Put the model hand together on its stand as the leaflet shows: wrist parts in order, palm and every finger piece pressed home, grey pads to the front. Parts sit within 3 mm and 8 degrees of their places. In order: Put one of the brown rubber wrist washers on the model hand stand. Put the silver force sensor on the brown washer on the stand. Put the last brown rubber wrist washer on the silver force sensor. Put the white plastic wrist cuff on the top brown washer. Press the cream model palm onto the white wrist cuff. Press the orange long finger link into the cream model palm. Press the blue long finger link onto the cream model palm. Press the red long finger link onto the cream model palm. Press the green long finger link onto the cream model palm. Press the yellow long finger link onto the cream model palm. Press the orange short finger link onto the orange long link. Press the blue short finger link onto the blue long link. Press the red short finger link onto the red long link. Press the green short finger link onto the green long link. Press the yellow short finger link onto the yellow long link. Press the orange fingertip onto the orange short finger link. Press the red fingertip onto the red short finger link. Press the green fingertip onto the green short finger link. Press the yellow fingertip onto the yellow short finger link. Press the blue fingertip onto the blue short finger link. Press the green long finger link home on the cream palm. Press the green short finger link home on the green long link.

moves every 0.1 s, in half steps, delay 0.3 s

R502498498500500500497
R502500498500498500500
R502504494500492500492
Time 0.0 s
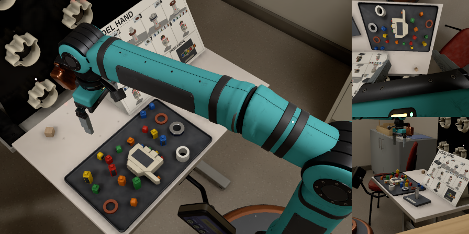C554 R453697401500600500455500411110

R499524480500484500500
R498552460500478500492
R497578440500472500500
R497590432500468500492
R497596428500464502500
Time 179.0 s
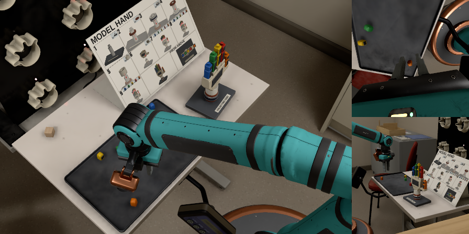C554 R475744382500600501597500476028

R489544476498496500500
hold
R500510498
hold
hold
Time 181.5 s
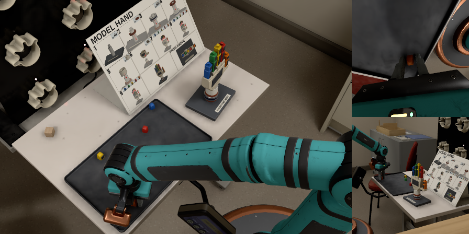C554 R468765370500600500598500482028

hold
R502490500500502502500
R502476500
R502456500500512500500
R504440502500526500500
R506428506500538500500
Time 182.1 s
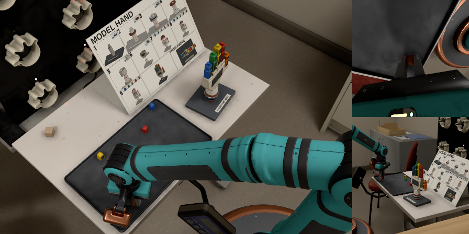C554 R468765370500600500598500482017

R511426514500544500500
R513430521500548500500
R517434527500548500500
R521440533500548500500
R526444541500548500500
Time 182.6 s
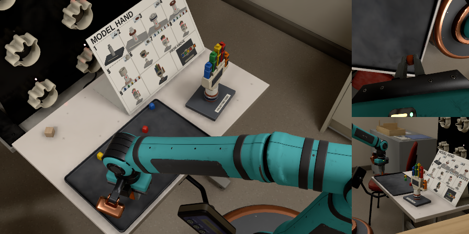C554 R469753371500600500593500463017

R530450547502548498500
R532454555502548498500
R537460560502548498500
R541466564500548500500
R543466566500548500500
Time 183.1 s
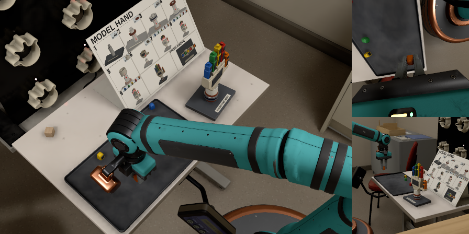C554 R474739380500600500570500429017

R543466568502546500500
R543466568502546500500
R545468568502548500500
R547466566502548500500
R549468566502548498500
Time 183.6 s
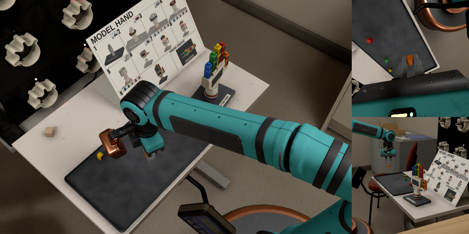C554 R482732393500600499543499410017

R549468564502548498500
R549468566502548498500
R549468564500546498500
R549468564500546500500
R549468564502548500500
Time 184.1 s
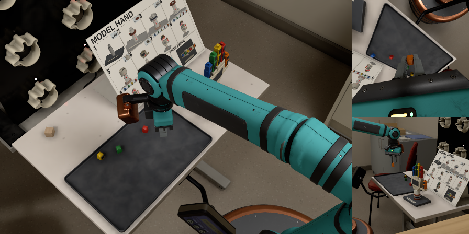C554 R492725408499600500508500400017

R551468564502548500500
R549468566502548498500
R547468566500548498500
R545466566500548498500
R545466566500546498500
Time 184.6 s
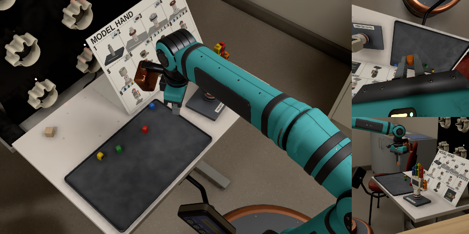C554 R502718422499600500472500404017

R545466566502546498500
R545468566502546500500
R545470564502548500500
R547468564502548500500
R547468564500548498500
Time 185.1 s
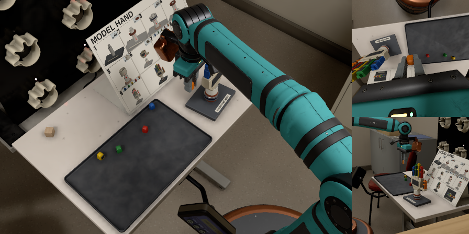C554 R512711437500600499439499421017

R547466566500548498500
R545466566500548498500
R545466566502548500500
R545468566502546500500
R545468566502546500500
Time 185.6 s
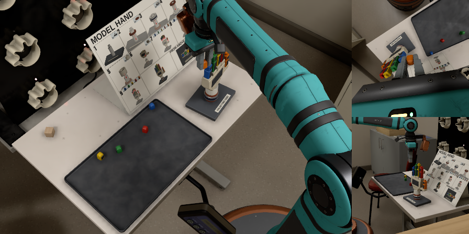C554 R522704452500600500414500448017

R543470564500548498500
R543474560500548498500
R538482556500548498500
R536492550500546500500
R532504543500548500500
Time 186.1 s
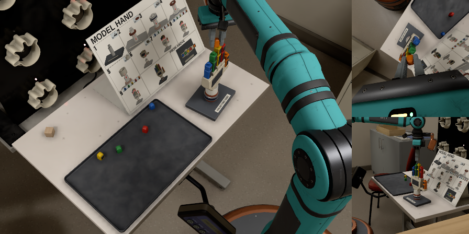C554 R532698467500600500402500482017

R528516535502548500500
R523528529502548498500
R517538523502546498500
R513548517500546500500
R509560512500548500500
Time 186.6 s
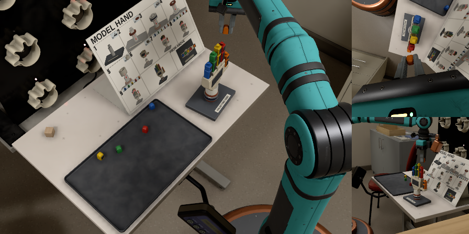C554 R539697478500600500402500519017

R506572506500540500500
R504582502500526500500
R502578498
R502560496
R500536496
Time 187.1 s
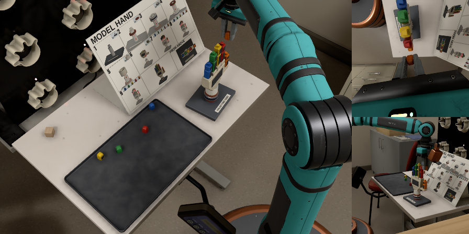C554 R542711482500600500416500554017

R500518498
R500508498
R502502498
hold
hold
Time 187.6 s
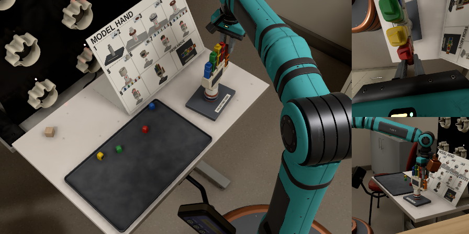C554 R542722482500600500418500557017

hold
hold
hold
R500496496
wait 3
R500498496504500500500
R500500496
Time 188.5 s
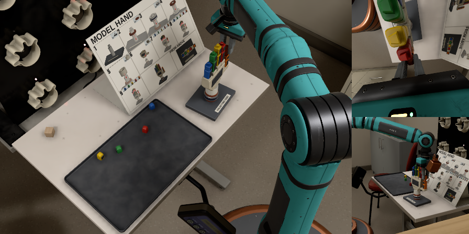C554 R542722482500600500417500556017

R500502496504500502500
R500504498
R502508500
R502508498
R502510498
R500510498
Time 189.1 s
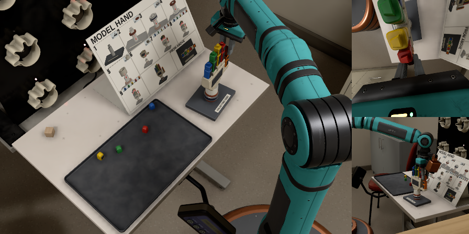C554 R542723482500600502417499556017

R500508498
hold
R502502496
R502500496
R502498496
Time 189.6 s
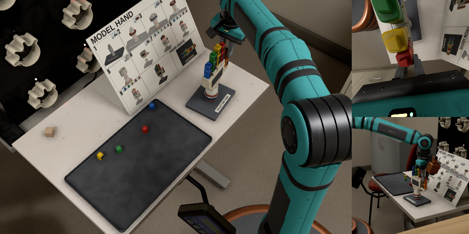C554 R542725482499600502417498556017

R502496496
hold
hold
R500496496500500498514
R500496496500500498510
R500496498
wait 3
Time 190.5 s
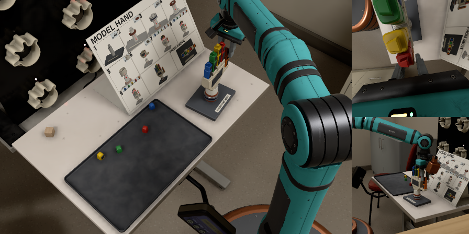C554 R542725482500600502417499556027

R502480496
R502460496
R500426498502492500500
R498402498502484500500
R490394490502472500500
R481402483502462500500
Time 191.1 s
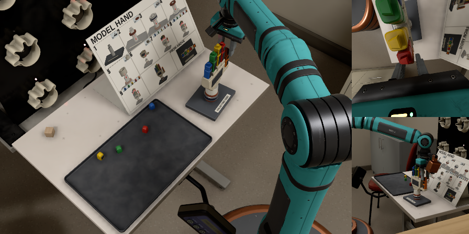C554 R542722482500600502417499556027

R465422472504456498500
R448442462504452498500
R430466449504452498500
R419486439504452500500
R409504432504454500500
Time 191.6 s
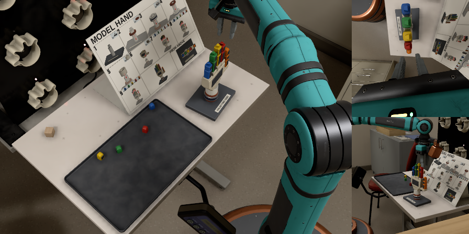C554 R539702480500600503407499537027

R401516426504454500500
R397524424504454500500
R394524421504454502500
R394524421504454502500
R394522421504454504500
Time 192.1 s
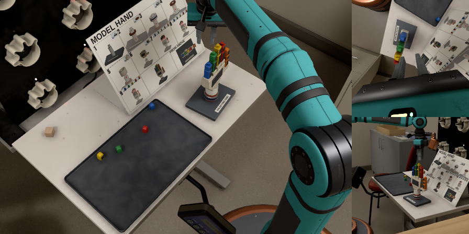C554 R521700467500600507400500502027

R399522424502454504500
R405522428502454504500
R417528438502452504500
R430534447504452504500
R442548456502452504500
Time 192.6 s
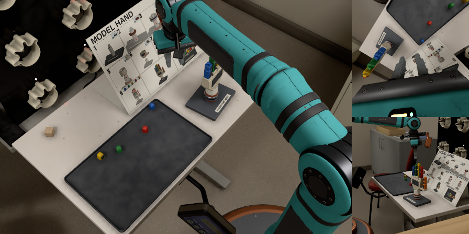C554 R498705451497600509406500467027

R450560462502454504504
R457578468502454506500
R463590472502454506500
R471606477502454504497
R475616481502454504500
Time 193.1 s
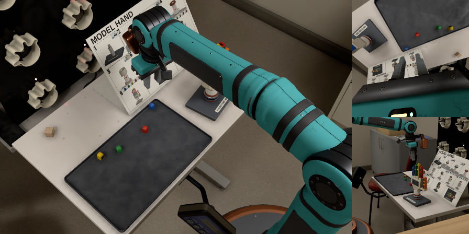C554 R482714440492599509424500435029

R483626485502456504500
R489626488502460504500
R496612492502470504500
R500590496502480502500
R500562496502490502500
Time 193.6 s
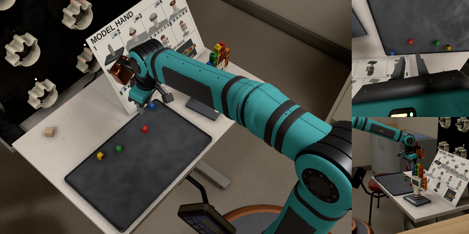C554 R475738435486599507451500413028

R502538498
R502518498
hold
hold
R500498498
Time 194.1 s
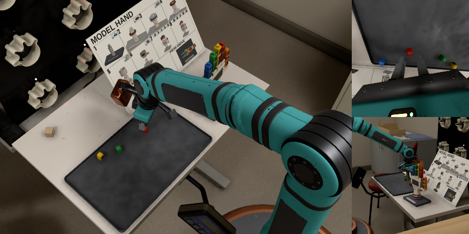C554 R474757434484598506465500406028

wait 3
R502510498
R502524500
R502532500500498500500
R500530500
R502520498
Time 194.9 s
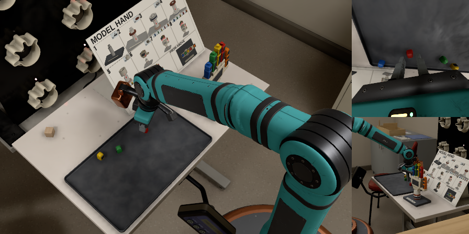C554 R475759434484598506465500406028

R500512498
hold
hold
hold
R502498498500500500481
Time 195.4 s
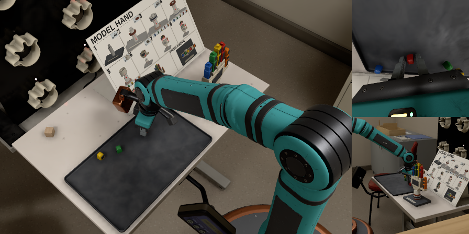C554 R475765434484598506466500406028

hold
hold
hold
R500490498
R500476498500502500500
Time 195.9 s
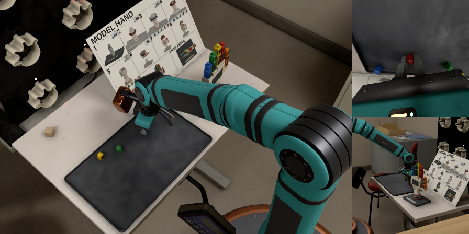C554 R475765434484598506466500406017

R502454500500510500500
R506430504500524500500
R512414507500536500500
R519408511500544500500
R527410517500546500500
R535412521502546500500
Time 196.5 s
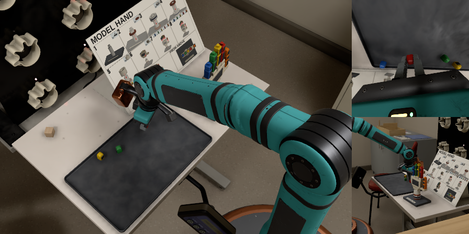C554 R475757435484598507458500409017

R545418526500546500500
R553422532500546500500
R562428539500546498500
R566432543502544498500
R572434545502544498500
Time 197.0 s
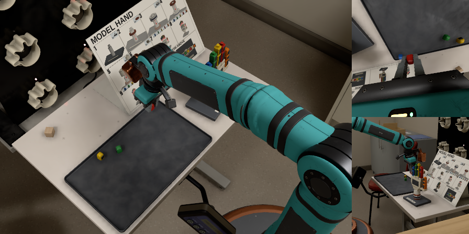C554 R482738439487598512429499429017

R574434545502546498500
R576434545500546500500
R576434545500546500500
R576434545500546498500
R576434545500546498500
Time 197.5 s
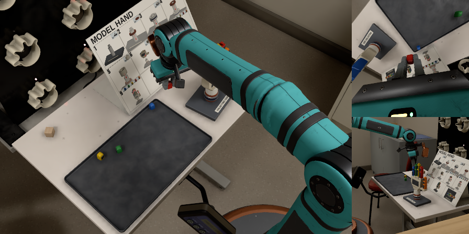C554 R497723449492598516409500458017

R574436545500546498500
R574436545500546498500
R574436545502546498500
R574434545502546498500
R574438545502546498500
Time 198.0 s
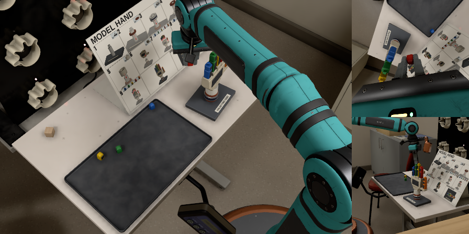C554 R513709459498599517400499492017

R574442545500546498500
R568458541500546498500
R558478536500544500500
R543506526500544500500
R529530515500540498500
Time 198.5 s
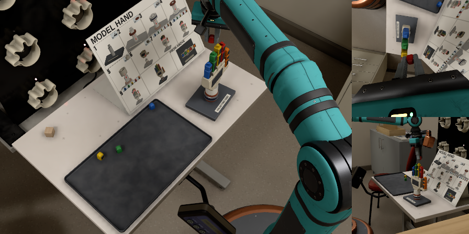C554 R529696469505598517404500527017

R516540507500532498500
R508540502500520498500
R502530500
R502518498
R500510498
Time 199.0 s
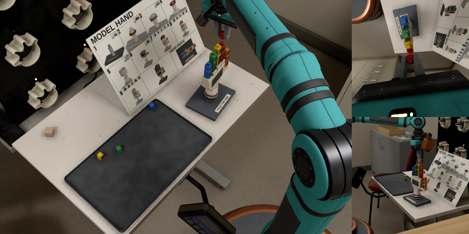C554 R537699474510599514416500555017

hold
hold
hold
R502498496502500502500
R502500498
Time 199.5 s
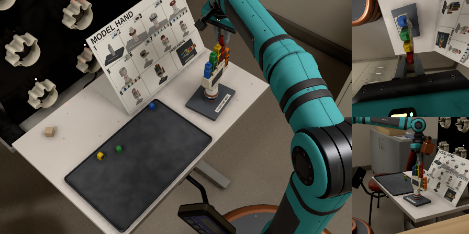C554 R537703474510598514418501557017

R502502498
R500506498
R500508498
R500508496
R500508498
R500510498
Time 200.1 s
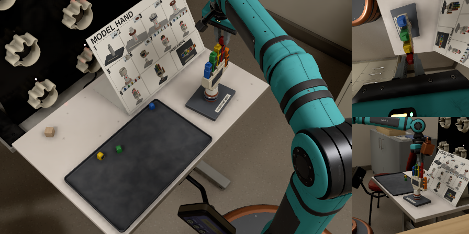C554 R537704474510598515418500557017

R502508498
hold
R502502498
R500500498
R500498498
R500496498
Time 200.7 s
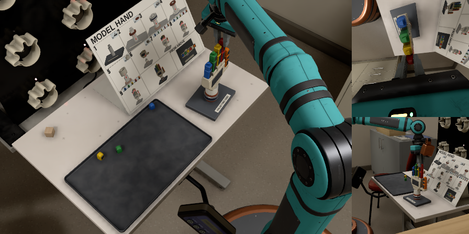C554 R537706474510598515417500556017

hold
hold
R502496498502500500514
R502496498502500500510
hold
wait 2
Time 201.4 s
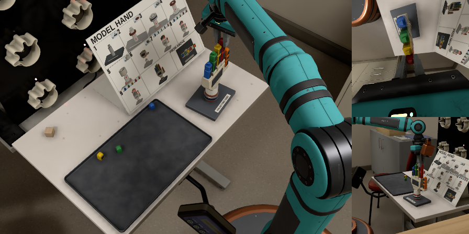C554 R537706474510598514418500557019

hold
R500482496
R498462496500498500500
R492438490498492502500
R479430483498484502500
R452462462496478502500
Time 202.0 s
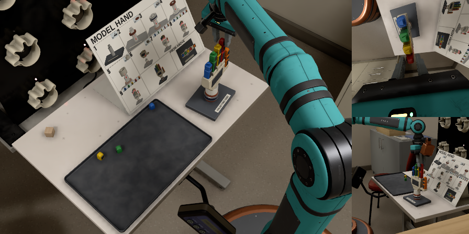C554 R537705474510598515417500556027

R423504443496472502500
R405542428494470502500
R399556424496468502500
R399562424494468502500
R399562426494468502500
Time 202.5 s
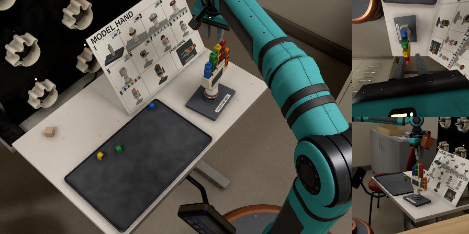C554 R527698468507599514410500544027

R401562426494470502500
R401562424494470504500
R401564424494468504500
R399566424494468502500
R401566426494468502500
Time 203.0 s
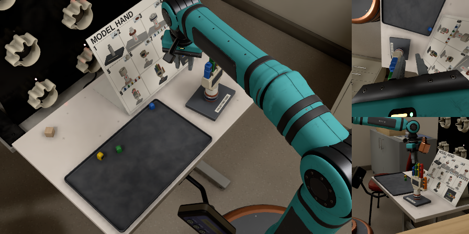C554 R505711452503599511402501521027

R401566426494468502500
R403564426494470502500
R403564426494470500504
R403564426494470500500
R403566428494468500500
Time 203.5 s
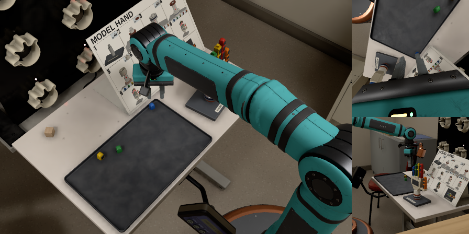C554 R483726436500600507400500497027

R407572432494468500497
R413580438494468500500
R434590451494468500500
R456594466494472500500
R479578481496480500500
